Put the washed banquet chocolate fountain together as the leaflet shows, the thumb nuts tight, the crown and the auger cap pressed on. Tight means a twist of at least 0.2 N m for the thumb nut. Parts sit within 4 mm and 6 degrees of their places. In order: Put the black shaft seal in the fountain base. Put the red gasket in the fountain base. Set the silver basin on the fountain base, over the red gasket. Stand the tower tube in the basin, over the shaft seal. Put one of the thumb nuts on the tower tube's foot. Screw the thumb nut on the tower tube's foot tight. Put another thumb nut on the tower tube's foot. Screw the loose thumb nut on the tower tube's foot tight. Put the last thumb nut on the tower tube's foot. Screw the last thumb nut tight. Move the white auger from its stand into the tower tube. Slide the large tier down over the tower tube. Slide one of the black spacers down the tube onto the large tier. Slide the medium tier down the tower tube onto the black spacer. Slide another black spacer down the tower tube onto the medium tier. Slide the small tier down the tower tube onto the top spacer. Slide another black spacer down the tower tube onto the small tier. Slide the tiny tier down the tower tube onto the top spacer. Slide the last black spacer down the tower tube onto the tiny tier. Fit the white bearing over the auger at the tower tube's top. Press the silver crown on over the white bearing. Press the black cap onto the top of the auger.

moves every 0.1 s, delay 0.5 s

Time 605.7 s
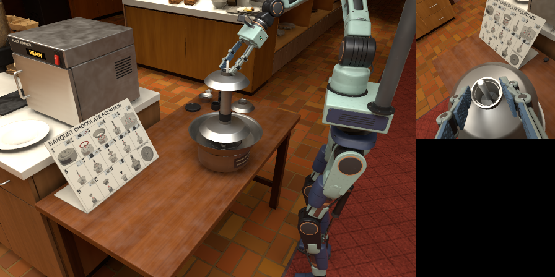C533 R520625562441572462446501584052e639547619

hold
R500501500
hold
hold
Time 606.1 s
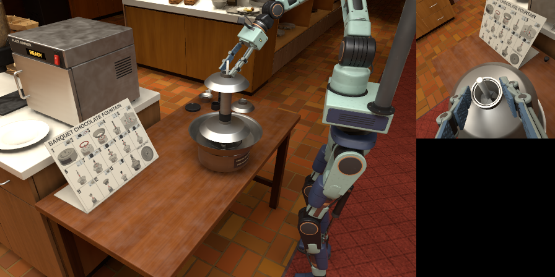C533 R520627562441572462446501584052e638547619

hold
R500500500
R500503500
R501505500
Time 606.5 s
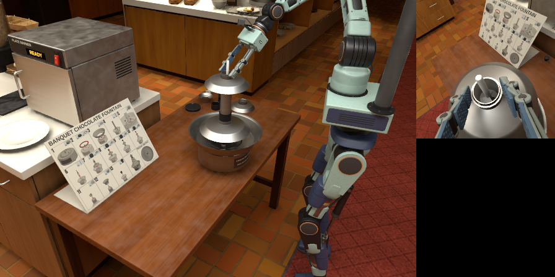C533 R520628562441572462446501584052e637547619

R501505500
R501505500
R500505500
R500505500
R500505500
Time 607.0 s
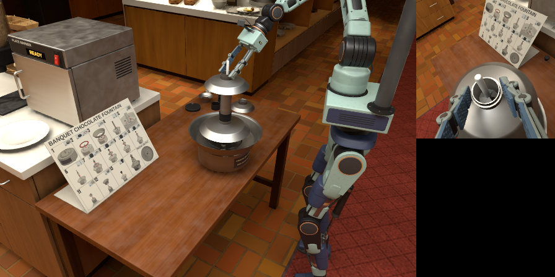C533 R520629562441572462446501584052e637547619

R501505500
R501505500
R500505500
R500505500
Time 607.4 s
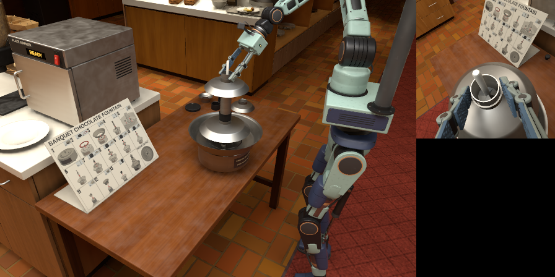C533 R520632562441572462446501584052e636547619

R500505500
R501505500
R501504500
R501505500
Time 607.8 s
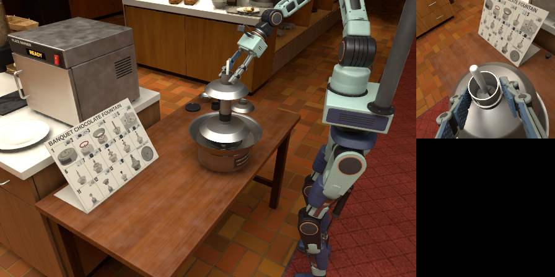C533 R520634562441571462446501584052e634547619

R500505500
R500505500
R500505500
R501505500
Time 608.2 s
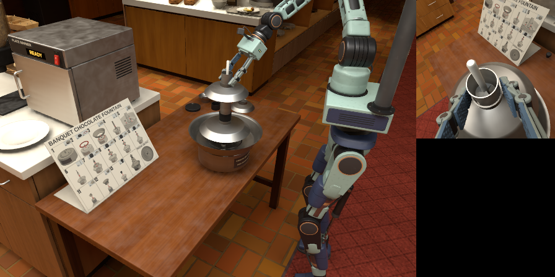C533 R520636562441571462446501584052e633546619

R500505500
R500505500
R500505500
R501504500
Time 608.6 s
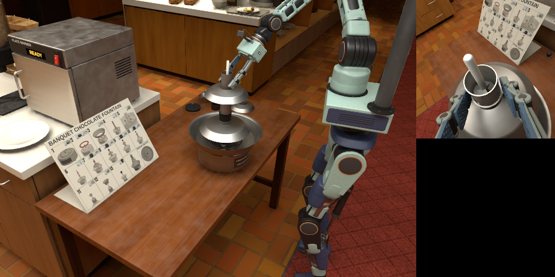C533 R520639562441572462446501584052e631547619

R501505501
R500505501
R500505500
R500505500
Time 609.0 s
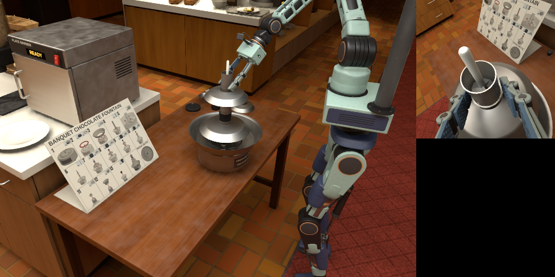C533 R520642562441572462446501584052e630546619

R500505500
R500505500
R501506500
R501505500
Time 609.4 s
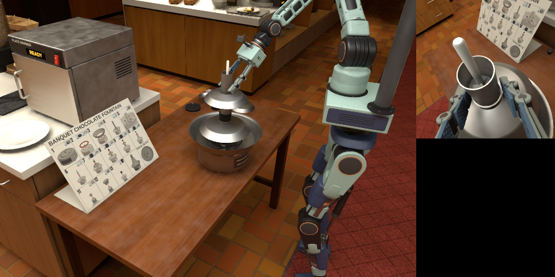C533 R520644562441572462446501584052e628546619

R500505500
R501505500
R501505500
R500505500
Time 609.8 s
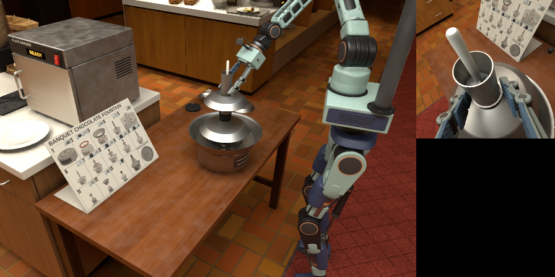C533 R520647562441572462446501584052e626546618

R500505500
R500505500
R501505500
R500505500
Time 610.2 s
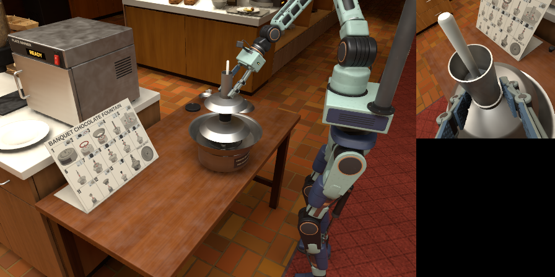C533 R520649562441571462446501584052e624546618

R500505501
R500505500
R500505500
R501505500
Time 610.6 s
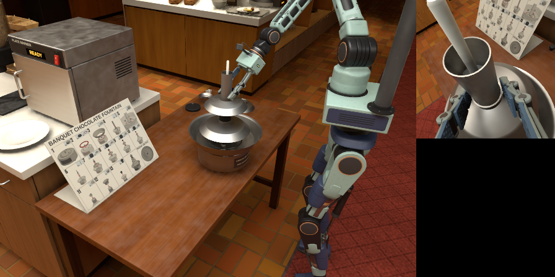C533 R520652562441571462446501584052e622546617

R500504500
R501505500
R500505500
R501505500
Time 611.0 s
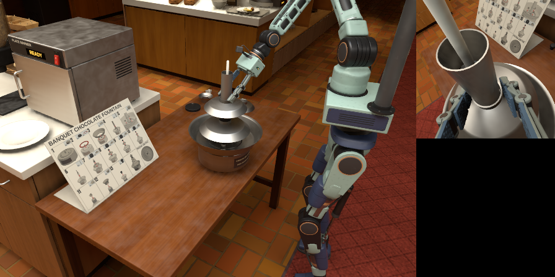C533 R520654562441572462446501584052e620546617

R500505500
R500505500
R500505500
R501505500
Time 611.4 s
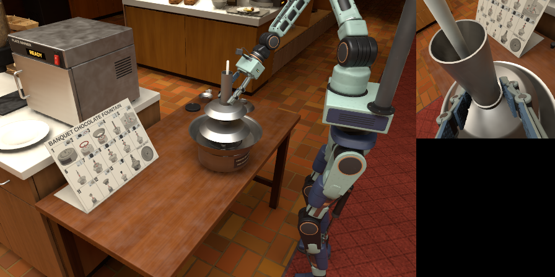C533 R520657562441572462446501584052e618546617

R501505500
R501505500e492497495
R500505500
R500505500
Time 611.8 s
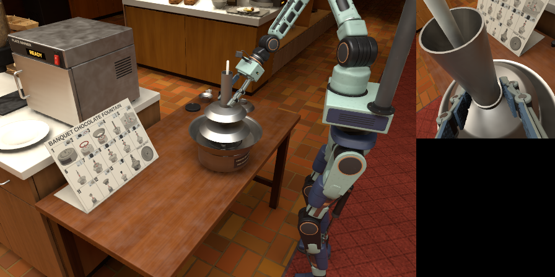C533 R520659562441572462446501584052e615546616

R500505500
R500503500
R500502500
R501502500
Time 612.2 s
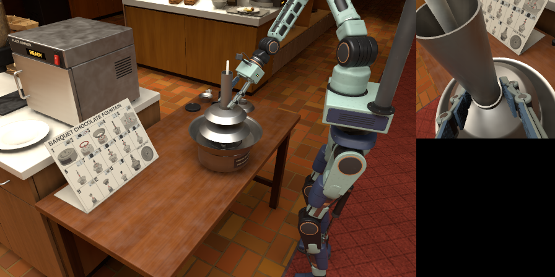C533 R520662562441571462446501584052e612546615

R501503500
R500503500
R500502500
R501502500
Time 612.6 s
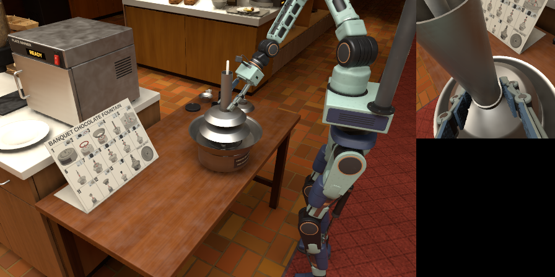C533 R520664562441572462446501584052e610546614

R501503500
R500500500500500500500
hold
hold
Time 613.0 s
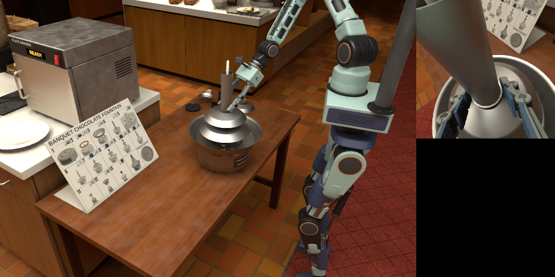C533 R520665562441571462446501584052e609546614

hold
hold
hold
R500500500500500500520
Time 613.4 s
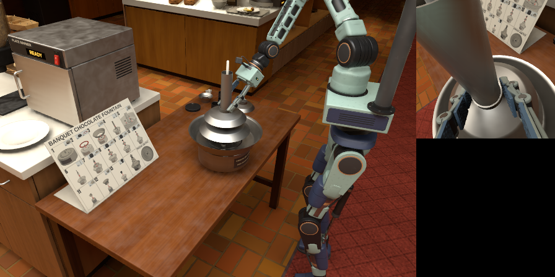C533 R520665562441571462446501584052e609546614

hold
hold
hold
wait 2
R502498501
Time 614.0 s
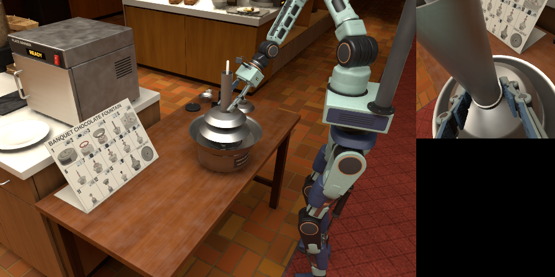C533 R520665562441571462446501584059e609546614

R504496502
R506494504
R508492506
R512489507
R515486510
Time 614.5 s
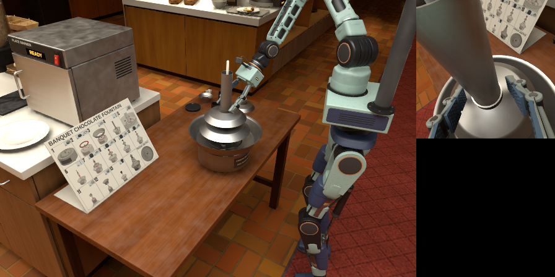C533 R520665562441571462446501584072e610546615

R514486514500501500500
R512487518500502500500
R506489522500504500500
R501492527499506500500
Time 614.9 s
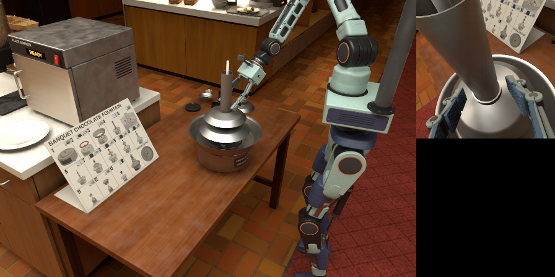C533 R523662564441571462446501584072e618547618

R495496531499508500500
R491500534500510500500
R490504535500512500500
R490506537500514500500
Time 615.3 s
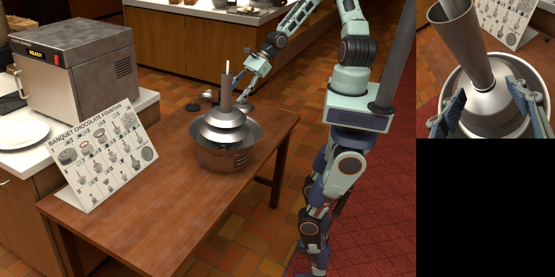C533 R529656570440572464448501586072e636553623

R492509539501516500500
R493511538501517500500
R494511538501517500500
R497512540501518500500
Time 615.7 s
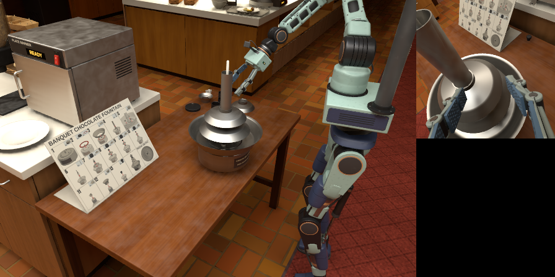C533 R527654584436572471460501592072e639552623

R498513540500518500500
R497514540501518500500
R497514540501518499500
R498514539501518499500
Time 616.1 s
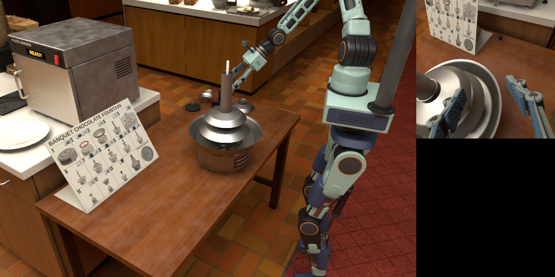C533 R523659600431571487483502598072e625541613

R498516538501518499500
R497518536500518499500
R496518535500518500500
R496519533501518500500
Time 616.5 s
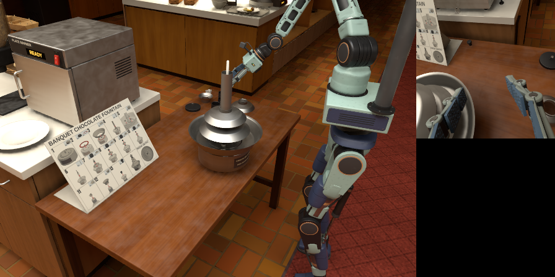C533 R522665618430571505509502600072e613539609

R496520532501518499500
R495521530500518499500
R496522530500519499500
R496522530500519499500
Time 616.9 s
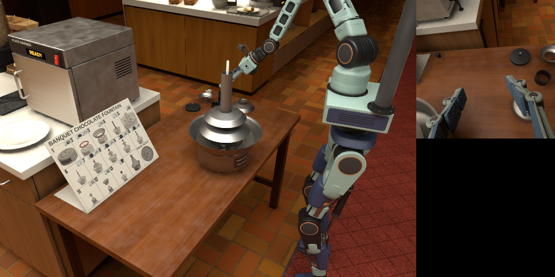C533 R520672634434571523535502594072e601544609

R495521529500518500500
R495522530500518500500
R496523529500518499500
R496524528500518499493
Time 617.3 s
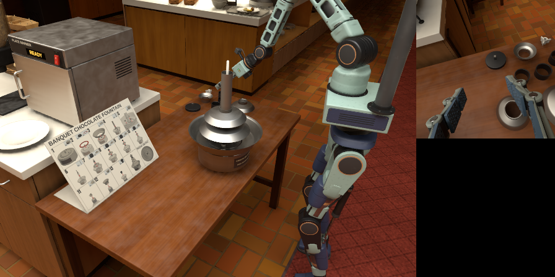C533 R518680649443571540559501581072e588551607

R495526528500518499500
R495528527500518500500
R495529523500516500500e469542481
R496530520500514499500
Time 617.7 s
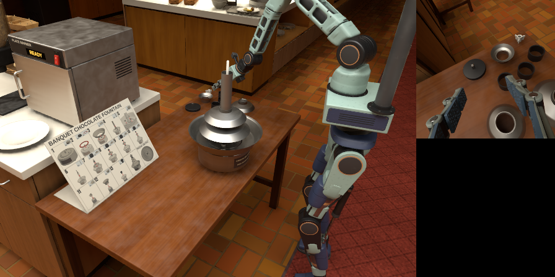C533 R516689663456571554578502562072e575561603

R496530515500512499500
R495529510500509500500e482543484
R497525505500505500500
R500521503500503500500
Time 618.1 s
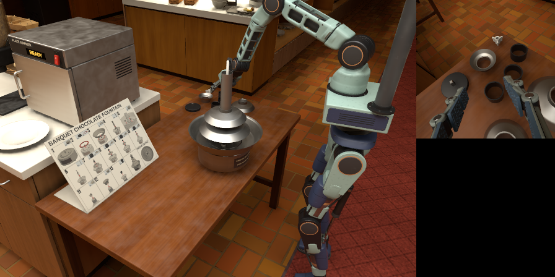C533 R514700676471572564592501540065e561577596

R499516500
R500511499
hold
R500502500
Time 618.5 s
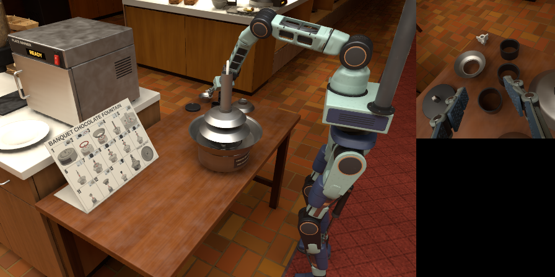C533 R512712683483572568597501524065e553594589

hold
hold
hold
R500500499500500500503
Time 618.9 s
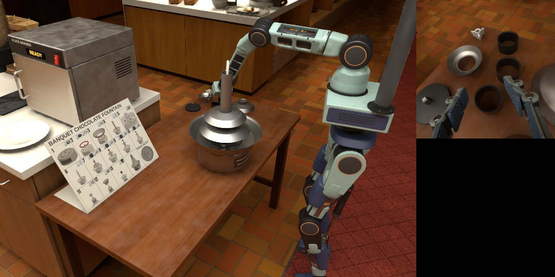C533 R512717683484572568597501522065e553599590

R500502499500500500503
R499505499500500500497
R499506500
R499506500
R500506500
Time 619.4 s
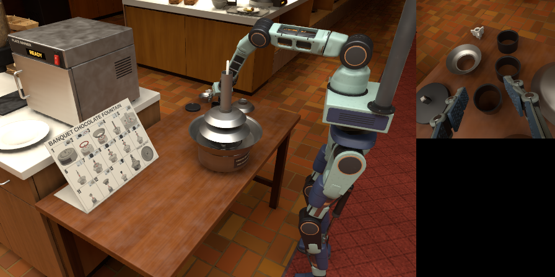C533 R512718683484572568597501523065e553599590

R500506499
R500506499
R499506500
R499505500
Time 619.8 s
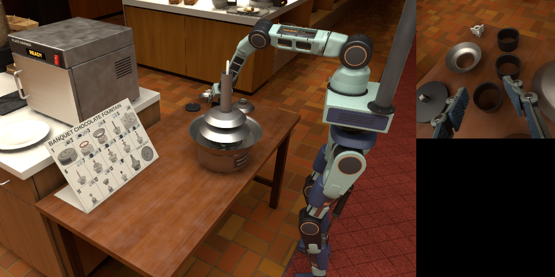C533 R511719683484572568597501523063e553601590

R500505500
R500506500
R500506500
R499504500
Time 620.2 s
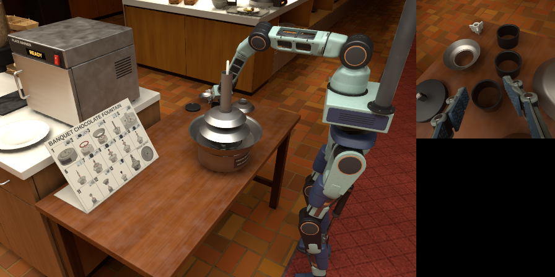C533 R511722682484572568597501523063e553603590

hold
hold
hold
R500500500500500500474
